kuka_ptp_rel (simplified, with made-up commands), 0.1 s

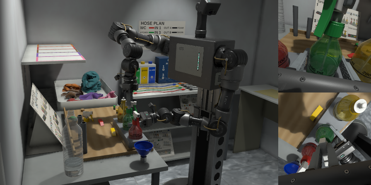R joints 108 9 -113 103 -66 13 58, 493 -74 210, 0 1 -100, -82 -57 -1, 14. L joints 3 0 -56 100 33 -19 -4, 493 -75 97, 90 -41 -14, -42 -91 0, 70. Torso joints 804. Base. Camera 1287 1106 695, -56 -77 -29, -81 58 2

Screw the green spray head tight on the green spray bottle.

R: PTP_REL {A1 -0.63, A2 0.46, A3 0.93, A4 -0.17, A5 -0.69, A6 -0.20, A7 6.06}
R: GRIP(0.0)
L: GRIP(66.4)
